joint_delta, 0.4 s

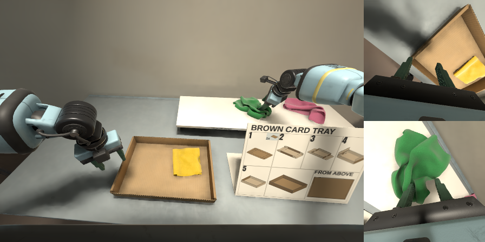R joints 117 37 -125 46 114 -49 -54, 710 -437 145, 40 0 -92, 79 -51 35, 52. L joints 128 55 -118 129 -90 73 -79, 376 243 152, 0 0 -100, 50 -87 0, 60. Torso joints 458. Base. Head 0 46. Camera 162 0 576, 70 0 -72, 0 -100 0

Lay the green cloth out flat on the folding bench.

R472489513472503508486495 B500500500
